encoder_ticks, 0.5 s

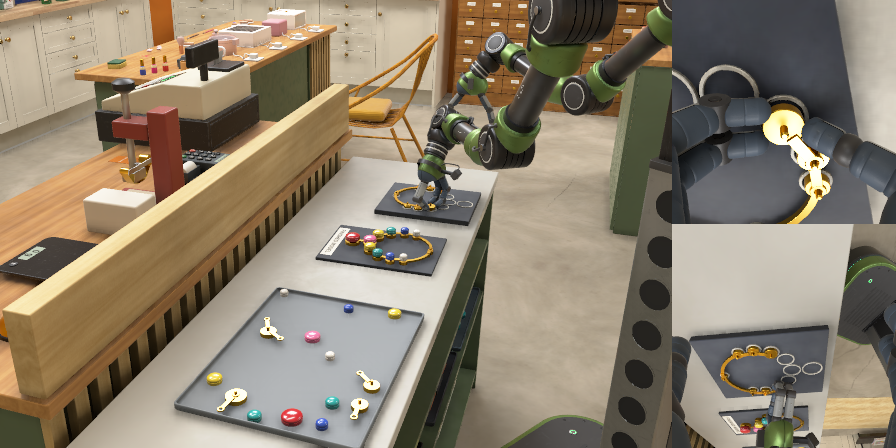R joints 9 37 69 36 -83 146, 700 -231 992, -14 22 -97, -84 -54 0, 126, tips 0 -75 146, 12 74 147, -12 74 147. L joints -25 27 62 -33 -110 -61, 564 51 840, 0 -2 -100, -16 99 -2, 19, tips 0 20 130, 12 -16 130, -12 -16 130. Torso joints 683. Base. Camera -712 1380 1608, 72 -57 -41, -62 -79 0
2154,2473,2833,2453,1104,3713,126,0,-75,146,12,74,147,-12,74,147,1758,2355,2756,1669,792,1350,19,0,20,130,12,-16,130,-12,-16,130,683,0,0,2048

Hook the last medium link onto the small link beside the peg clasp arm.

2153,2473,2833,2453,1104,3713,126,0,-75,146,12,74,147,-12,74,147,1758,2356,2748,1671,798,1354,4,0,17,129,12,-14,129,-12,-14,129,683,0,0,2048
